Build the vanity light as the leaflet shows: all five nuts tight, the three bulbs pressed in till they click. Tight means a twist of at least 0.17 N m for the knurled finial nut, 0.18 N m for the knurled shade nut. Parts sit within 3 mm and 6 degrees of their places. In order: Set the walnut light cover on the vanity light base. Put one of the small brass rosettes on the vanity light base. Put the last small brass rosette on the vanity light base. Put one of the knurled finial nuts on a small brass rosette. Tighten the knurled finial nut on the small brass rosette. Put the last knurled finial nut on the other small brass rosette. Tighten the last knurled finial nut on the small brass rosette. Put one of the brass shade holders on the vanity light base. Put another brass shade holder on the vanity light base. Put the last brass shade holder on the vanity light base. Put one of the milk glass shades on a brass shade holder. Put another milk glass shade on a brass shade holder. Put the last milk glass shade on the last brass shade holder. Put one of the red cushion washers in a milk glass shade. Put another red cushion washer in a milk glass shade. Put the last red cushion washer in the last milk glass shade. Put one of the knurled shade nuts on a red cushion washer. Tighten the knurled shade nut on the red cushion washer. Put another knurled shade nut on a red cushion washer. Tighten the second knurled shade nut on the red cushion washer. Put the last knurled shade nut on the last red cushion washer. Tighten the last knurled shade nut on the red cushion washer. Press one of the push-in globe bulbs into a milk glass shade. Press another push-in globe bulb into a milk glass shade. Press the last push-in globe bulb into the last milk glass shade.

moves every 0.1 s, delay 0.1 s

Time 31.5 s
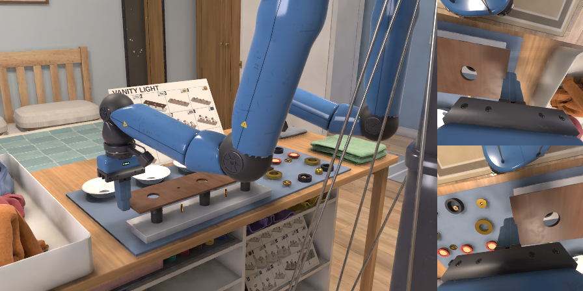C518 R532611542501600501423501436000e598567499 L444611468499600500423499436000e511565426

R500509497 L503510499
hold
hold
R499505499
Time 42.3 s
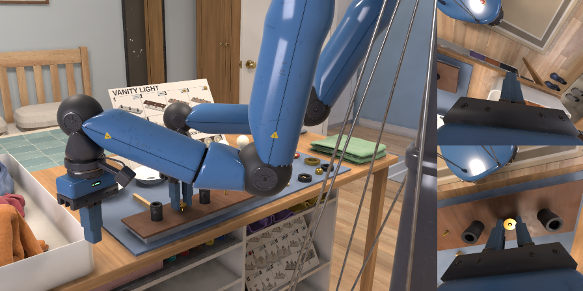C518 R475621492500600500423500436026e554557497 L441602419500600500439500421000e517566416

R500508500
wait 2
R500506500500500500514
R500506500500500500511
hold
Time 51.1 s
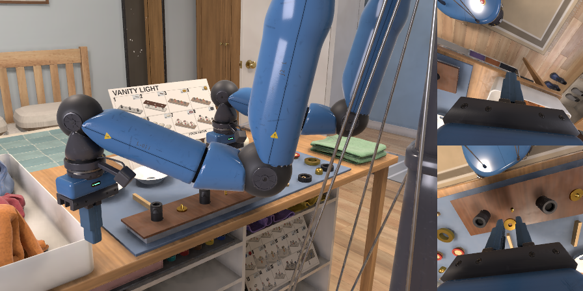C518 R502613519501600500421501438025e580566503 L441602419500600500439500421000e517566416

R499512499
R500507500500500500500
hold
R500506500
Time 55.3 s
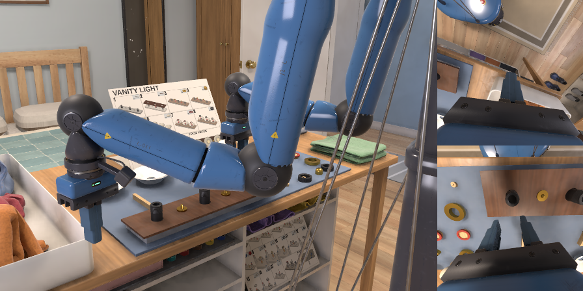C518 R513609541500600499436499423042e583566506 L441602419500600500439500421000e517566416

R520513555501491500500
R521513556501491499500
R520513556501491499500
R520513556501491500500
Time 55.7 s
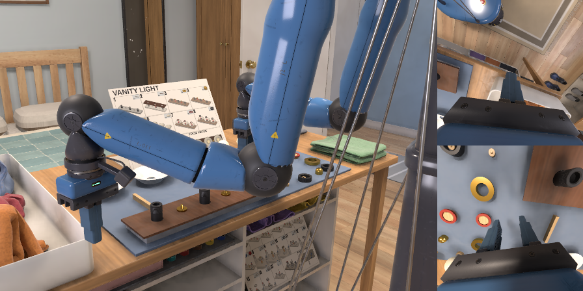C518 R522612565500600499448499414039e581565513 L441602419500600500439500421000e518566416

R521513556501490500500
R521513555501490500500
R520513555501491500500
R520513555501491499500
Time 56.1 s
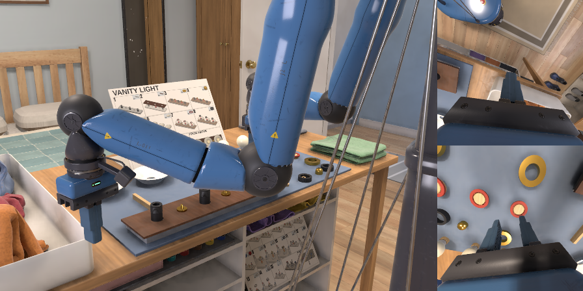C518 R531616590500600499462499408039e578562525 L441602419500600500439500421000e518566416

R519512554501491499500
R517511547501492500500
R514510538501493500500
R509509526501496500500
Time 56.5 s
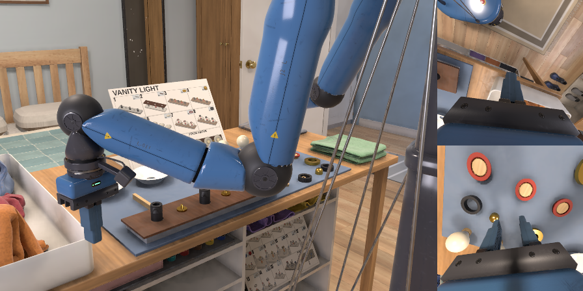C518 R539619613500600499474499403039e575554542 L441602419500600500439500421000e518566416

R505507516501498500500
R502506507
hold
hold
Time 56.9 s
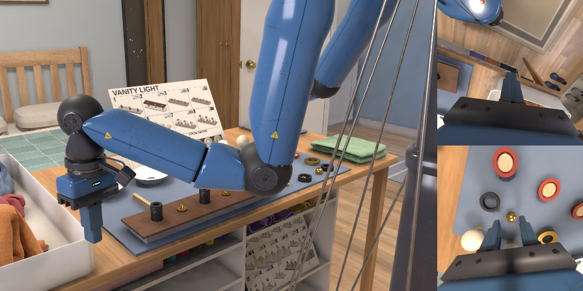C518 R542620621500600500479500402039e574550549 L441602419500600500439500421000e517566416

hold
hold
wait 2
R500511499
R500517499
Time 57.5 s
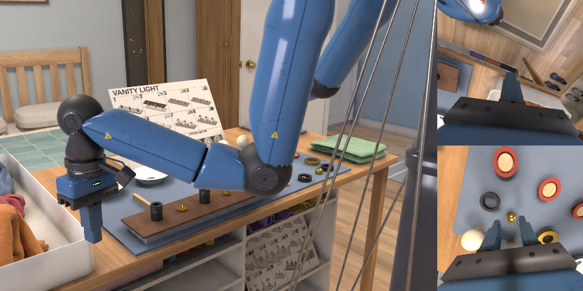C518 R542620621500600500479500402039e574550549 L441602419500600500439500421000e517566416

R500522499
R500525499
R500521499
R500515500
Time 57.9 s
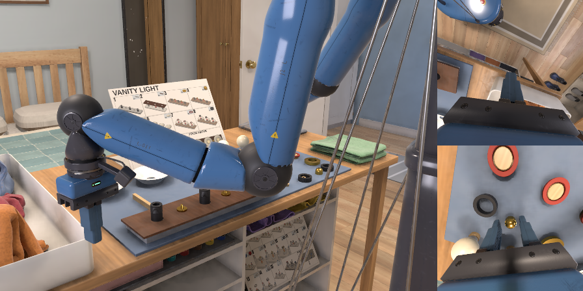C518 R542627621500600500479500402039e573549550 L441602419500600500439500421000e518566416

R500510500
hold
hold
R500505500500500500461
hold
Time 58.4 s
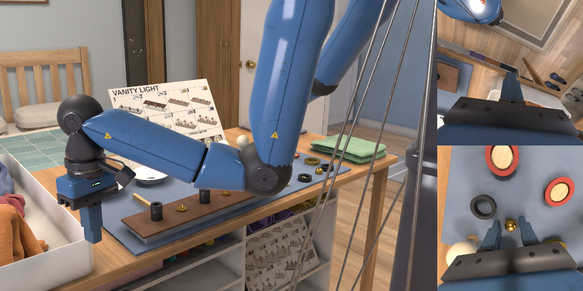C518 R542629621500600500479500402039e573549550 L441602419500600500439500421000e517566416

hold
hold
hold
hold
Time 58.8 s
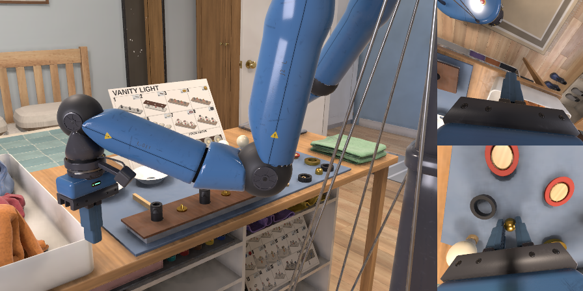C518 R542629621500600500479500402024e573549550 L441602419500600500439500421000e518566416

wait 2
R499500498500498500500
R496495493500496500500
R492496483500489500500
R487498473500481500500
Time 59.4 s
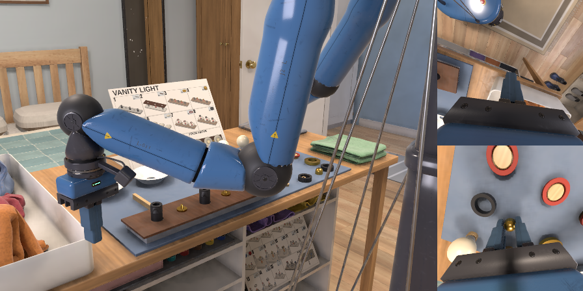C518 R541627619500600500482500402024e573550548 L441602419500600500439500421000e517566416

R480498460500473500500
R475498450499467500500
R474498446499464500500
R473497445500462500500
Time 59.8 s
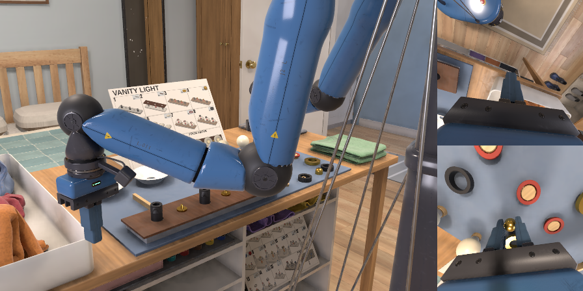C518 R533623603500600501521501402024e574558534 L441602419500600500439500421000e517566416

R472497445500462500500
R472498445499462500500
R473498445499462500500
R473497445499462500500
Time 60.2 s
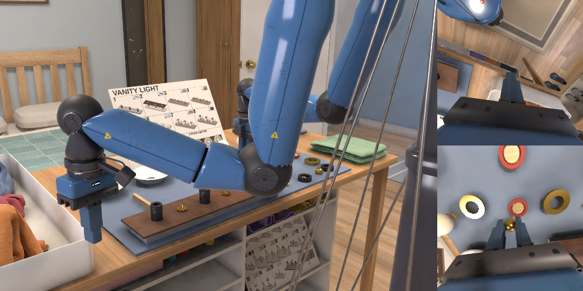C518 R521619578500600501572501430024e576563520 L441602419500600500439500421000e517566416

R472497445499462500500
R472497445499462500500
R472497444499462500500
R472497444499462500500
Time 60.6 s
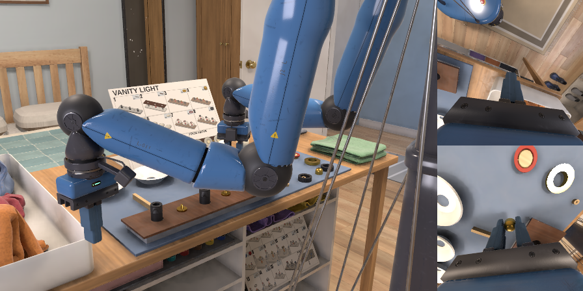C518 R509615554500600501598500482024e577564512 L441602419500600500439500421000e517566416

R472497445499462500500
R471497445499462501500
R471497445499462501500
R472497445499462500500
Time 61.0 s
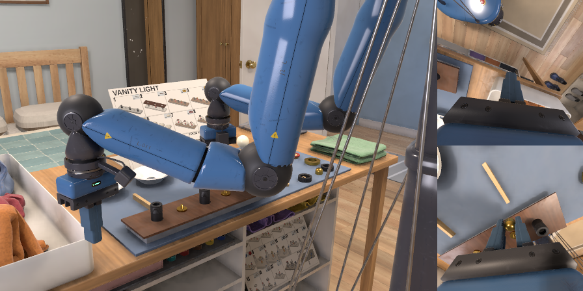C518 R496611529500600500592500540024e573564507 L441602419500600500439500421000e517566416

R472497446500463500500
R473498448500465500500
R476501453499469500500
R480506461499473500500
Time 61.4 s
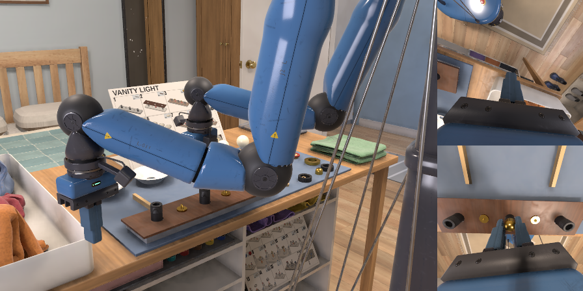C518 R485607505500600501556499583024e564561502 L441602419500600500439500421000e517566416

R486517473499476501500
R491526483499480501500
R496525492500488500500
R499519498500495500500
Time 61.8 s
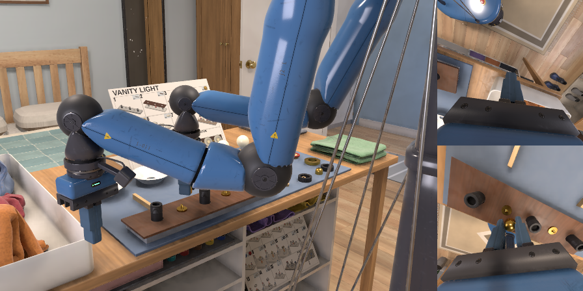C518 R478612492500600500521500598024e558559498 L441602419500600500439500421000e518566416

R500512500
hold
hold
hold
hold
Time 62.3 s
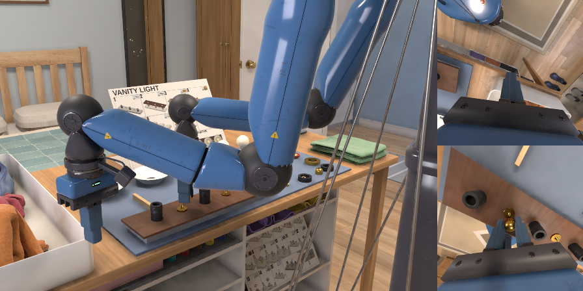C518 R478615491500600500517500599024e558559497 L441602419500600500439500421000e518566416

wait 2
R495508500
R491511501
R493513501
R496515501
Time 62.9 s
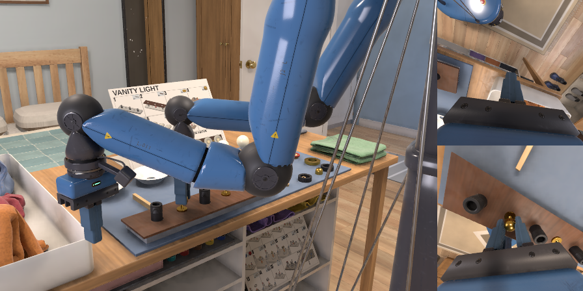C518 R475617492500600500517500599024e555558497 L441602419500600500439500421000e518566416

R498514500
R500512500
R501510500
hold
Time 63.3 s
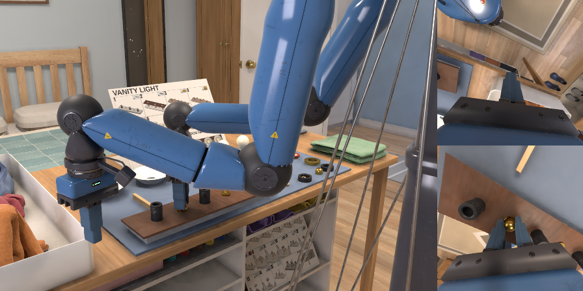C518 R475620492500600500517500599024e554557497 L441602419500600500439500421000e517566416

R500507499
hold
R500507499500504500500
R500507499500524500500
R500507499500546500500
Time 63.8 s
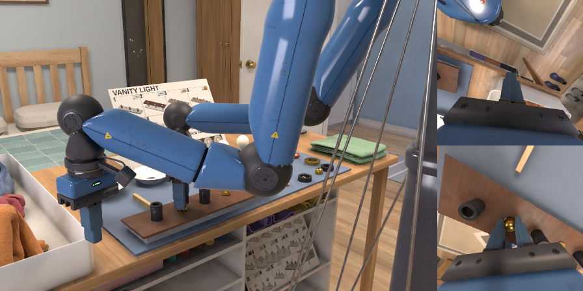C518 R475620492500600500520500598024e554557497 L441602419500600500439500421000e518566416

R500507499500557500500
R500507499500559500500
R499507499500558500500
R499507500500558500500
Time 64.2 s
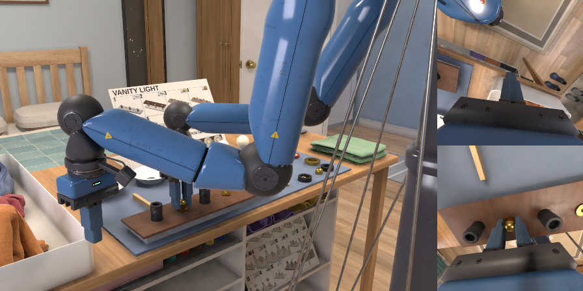C518 R475620492500600500584500555024e554557497 L441602419500600500439500421000e518566416

R499507500500559500500
R499507500500559500500
R499507500500559501500
R499507500500559501500
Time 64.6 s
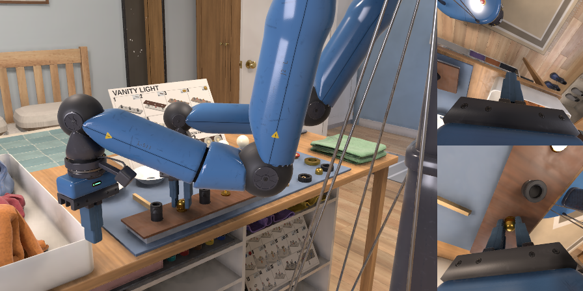C518 R475620492500600500595500469024e554557497 L441602419500600500439500421000e518566416

R499507500500559500500
R499507500500559500500
R499507500500558500500
R499507500500558500500
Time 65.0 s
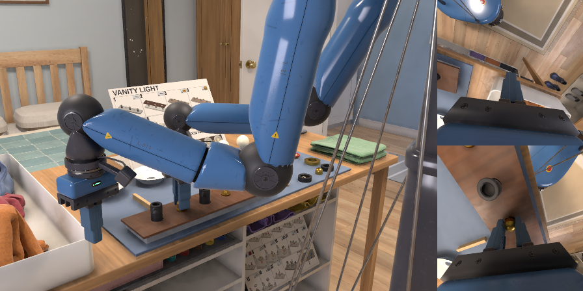C518 R475620492500600500535500406024e554557497 L441602419500600500439500421000e518566416

R499507500500559500500
R500507501500559500500
R500507501500559500500
R500507501500559500500
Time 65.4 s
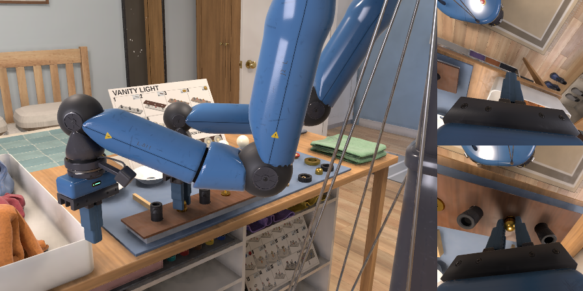C518 R475620492500600500449500414024e554557497 L441602419500600500439500421000e517566416

R500507500501559500500
R500507500501559500500
R500507500500558500500
R500507500500558500500
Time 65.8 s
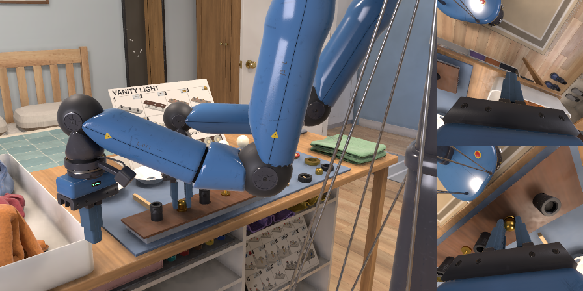C518 R475620492500600500401500487024e554557497 L441602419500600500439500421000e517566416

R500507500500559500500
R500507500500558500500
R500507500500552500500
R500507500500544500500
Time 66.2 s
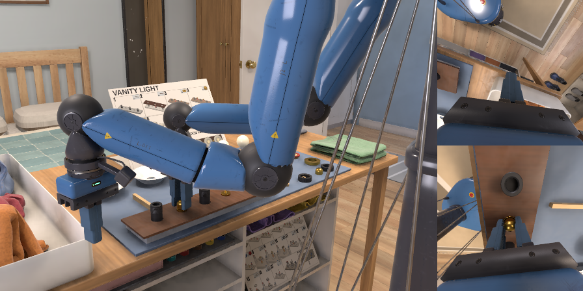C518 R475620492500600500421500561024e554557497 L441602419500600500439500421000e517566416

R500507500500532500500
R501508500500519500514
R501508499500509500507
hold
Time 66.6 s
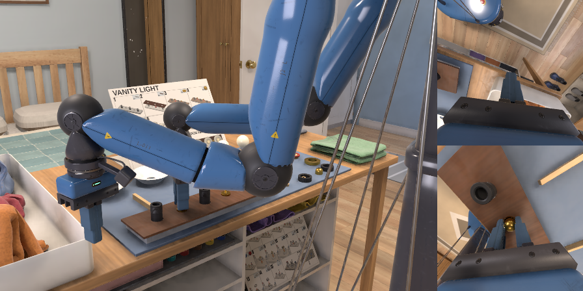C518 R475620492500600500468500595024e554557497 L441602419500600500439500421000e517566416

hold
hold
R500506500
hold
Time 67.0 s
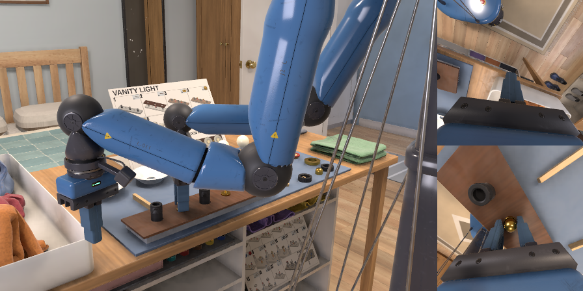C518 R475621492500600500473500596031e554557497 L441602419500600500439500421000e518566416

hold
R500504501500475500500
R500504501500451500500
R500505500500444500500
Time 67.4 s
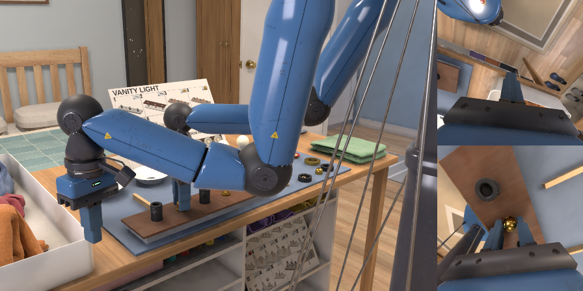C518 R475621492500600500448500586031e554557497 L441602419500600500439500421000e517566416

R500506500500443500500
R500506500500442500500
R500505500500442500500
R500505500500443500500
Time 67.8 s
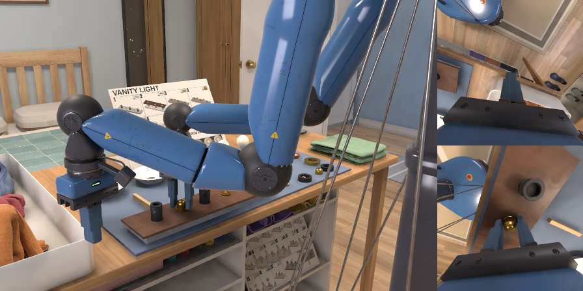C518 R475621492500600500401500514031e554557497 L441602419500600500439500421000e517566416

R500506500500443500500
R500506500500443500500
R501506500500443500500
R501506500500443500500
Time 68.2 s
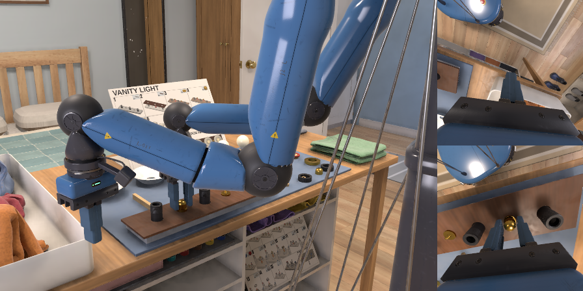C518 R475620492500600500419500441031e554557497 L441602419500600500439500421000e517566416

R500506500500443500500
R499506500500443500500
R500505500500443500500
R500505500500442500500
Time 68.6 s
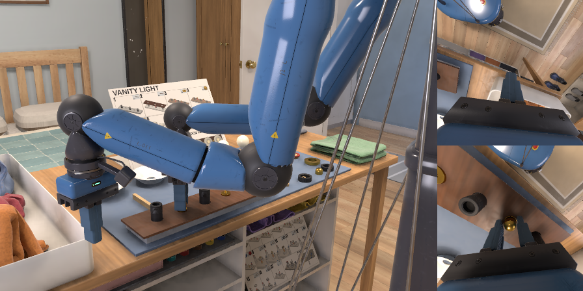C518 R475621492500600500505500400031e554557497 L441602419500600500439500421000e517566416

R500506500500442500500
R500506500500443500500
R500506500501443500500
R500506500501443500500
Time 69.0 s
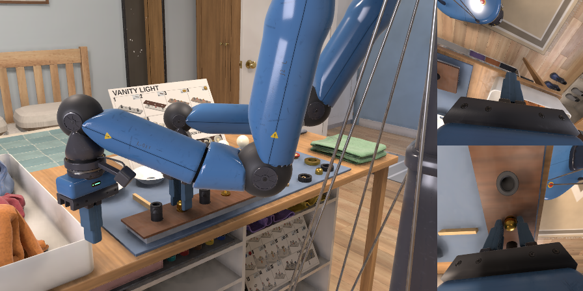C518 R475621492500600500581500441031e554557498 L441602419500600500439500421000e517566416

R500506500500443500500
R501505500500443500500
R501505500500443500500
R500506500500443500500
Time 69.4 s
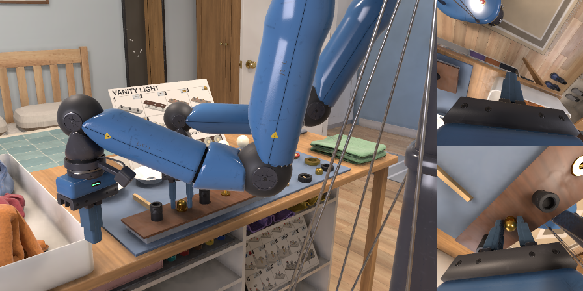C518 R475620492500600500597500525031e554557497 L441602419500600500439500421000e517566416

R500506500500443500500
R500506500500443500500
R500506500500446500469
R500506500500467500500
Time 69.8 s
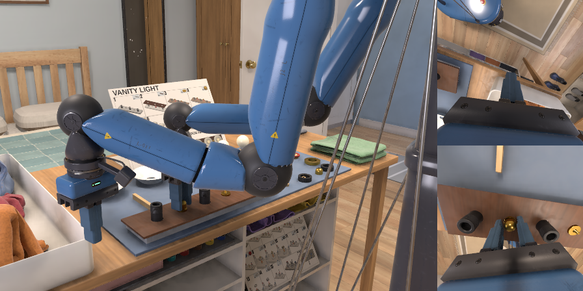C518 R475621492500600500542500591031e554557497 L441602419500600500439500421000e517566416

R500505500500489500500
hold
hold
hold
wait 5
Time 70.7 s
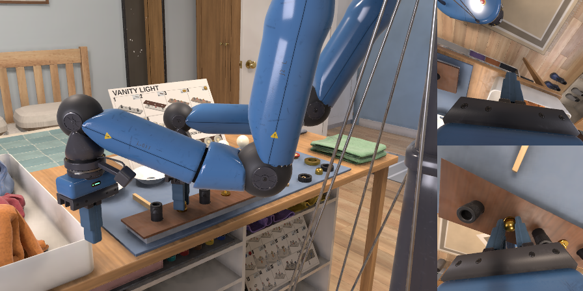C518 R475621492500600500524500597024e554557497 L441602419500600500439500421000e517566416

hold
R500504500500525500500
R500504500500550500500
R500504500500556500500
R500504500500557500500
